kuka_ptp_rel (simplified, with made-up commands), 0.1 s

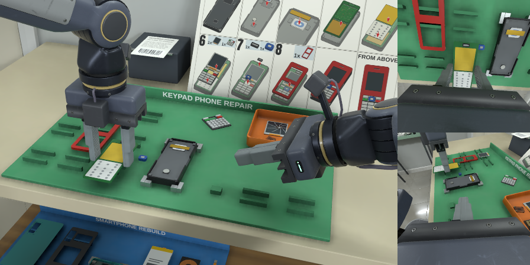R joints 3 53 30 80 25 55 80, 493 107 60, -21 86 -45, 97 24 0, 0. L joints 9 8 5 110 -24 62 31, 383 289 39, 0 0 -100, 41 -91 0, 47. Torso joints 405. Camera -16 -212 468, 66 53 -52, 64 -77 2

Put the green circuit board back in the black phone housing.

R: GRIP(0.9)
L: PTP_REL {A1 -0.63, A2 0.67, A3 0.34, A4 -0.82, A5 -0.05, A6 0.49, A7 0.85}
L: GRIP(40.8)
